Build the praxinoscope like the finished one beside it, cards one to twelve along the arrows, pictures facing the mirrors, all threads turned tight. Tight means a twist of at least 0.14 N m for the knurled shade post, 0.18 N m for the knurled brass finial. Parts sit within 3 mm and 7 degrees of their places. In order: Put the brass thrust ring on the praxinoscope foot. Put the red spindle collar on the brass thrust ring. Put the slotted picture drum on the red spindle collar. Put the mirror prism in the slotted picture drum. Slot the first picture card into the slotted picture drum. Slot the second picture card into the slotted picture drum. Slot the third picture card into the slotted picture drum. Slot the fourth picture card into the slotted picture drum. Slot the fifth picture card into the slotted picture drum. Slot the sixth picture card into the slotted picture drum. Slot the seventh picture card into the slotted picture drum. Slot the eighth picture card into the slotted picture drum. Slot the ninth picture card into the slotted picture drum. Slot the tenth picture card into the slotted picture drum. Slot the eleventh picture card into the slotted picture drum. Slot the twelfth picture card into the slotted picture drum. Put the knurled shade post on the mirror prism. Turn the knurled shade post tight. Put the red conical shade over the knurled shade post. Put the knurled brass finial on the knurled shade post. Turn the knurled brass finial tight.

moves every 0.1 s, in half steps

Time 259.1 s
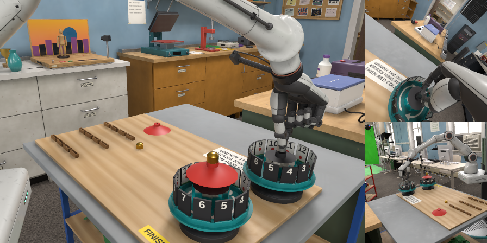C520 R567574427498600500575501567005t515548676i527586678m510563599r486559588l469558579e454477371

R497498499t510509497i495490497
hold
Rt503498500i498502500
Rt501495500i499505500
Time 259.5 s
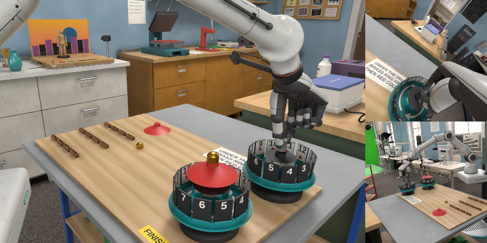C520 R567574427498600500575501567008t520545676i522587678m510563599r486559588l469558579e454477371

Rt500495500i501505500
Rt494498500i506502500
Rt487503500i512497500
Rt484507500i515493500
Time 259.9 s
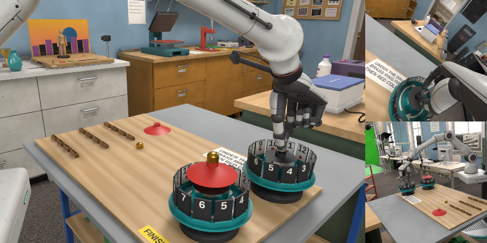C520 R567574427498600500575501567011t511544677i532589678m510563599r486559588l469558579e454477371

Rt488509500i511492500
Rt497509499i504492499
Rt505510499i497490498
Rt509511499i494489497
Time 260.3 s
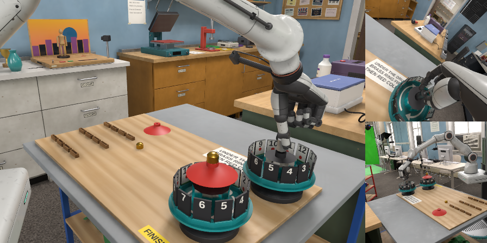C520 R567574427498600500575501567000t506554676i538579677m510563599r486559588l469558579e454477371

Rt509506500i495492498
Ri495493498
Rt509504499i495494497
Rt510504498i494494496
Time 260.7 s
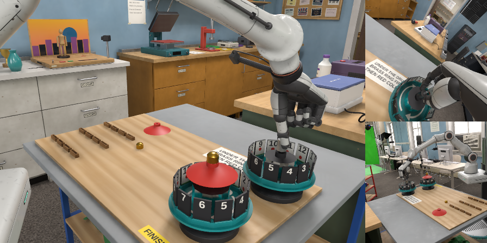C520 R567574427498600500574501567000t508552676i535581678m510563599r486559588l469558579e454477371

Rt512505498i494494497
Rt512506498i493493497
Rt513508497i494492497
Rt512509497i495491497
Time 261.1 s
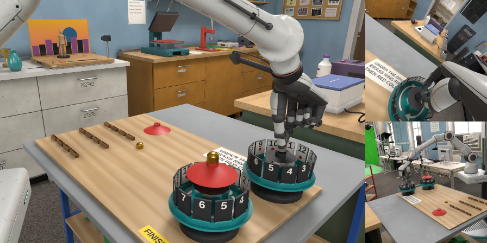C520 R568574427498600500575501567006t516547677i526586678m510563599r486559588l469558579e454477371

Ri497490497
Rt504499500i497501500
Rt502496500i499504500
Rt501495500i500505500
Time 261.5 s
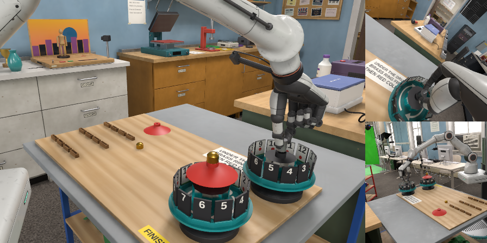C520 R567574427498600500575501567011t521544677i522589678m510563599r486559588l469558579e454477371

Rt497497499i504503499
Rt490501500i510499500
Rt485506500i514495500
Rt485509500i513492500
